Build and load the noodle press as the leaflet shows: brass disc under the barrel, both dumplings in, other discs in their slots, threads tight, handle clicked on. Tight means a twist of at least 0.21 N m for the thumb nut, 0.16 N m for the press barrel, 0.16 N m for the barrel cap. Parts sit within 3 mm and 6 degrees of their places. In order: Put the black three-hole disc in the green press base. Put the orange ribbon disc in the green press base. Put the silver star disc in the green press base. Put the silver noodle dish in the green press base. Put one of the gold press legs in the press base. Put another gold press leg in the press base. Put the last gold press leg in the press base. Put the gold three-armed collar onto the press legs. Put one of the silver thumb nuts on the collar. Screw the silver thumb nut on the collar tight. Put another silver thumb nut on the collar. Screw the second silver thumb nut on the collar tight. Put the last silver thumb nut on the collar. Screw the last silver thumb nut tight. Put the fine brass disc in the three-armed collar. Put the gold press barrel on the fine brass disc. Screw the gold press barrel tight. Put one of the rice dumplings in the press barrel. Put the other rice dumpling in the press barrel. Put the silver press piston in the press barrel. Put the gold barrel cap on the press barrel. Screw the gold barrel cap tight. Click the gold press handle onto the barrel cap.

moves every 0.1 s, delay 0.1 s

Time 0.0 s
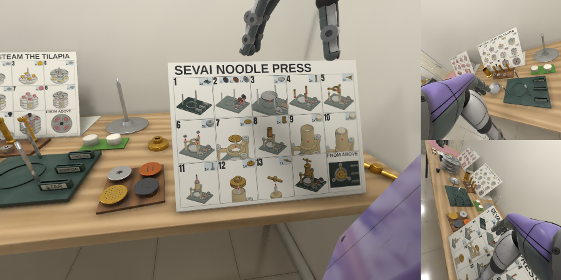C529 R528502317500600500428500569096t515488623i521606624m504606625r487607622e595509306 L405497284500600500572500431096t515512623i521394624m504394625r487393622e414503216 E454529

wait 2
R500501500 L500501500
Re501500501 Le499500499
hold
Re502498501 Le499498498
Re502498501 Le498498497
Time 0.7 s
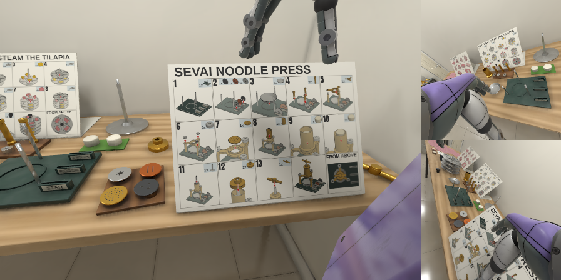C529 R528503317500600500428500569096t515488623i521606624m504606625r487607622e595510306 L405499284500600500572500431096t515512623i521394624m504394625r487393622e413504216 E454529

Re503498501 Le498496496
Re502498501 Le498498497
Re503498501 Le498497497
Re503498501 Le498496496
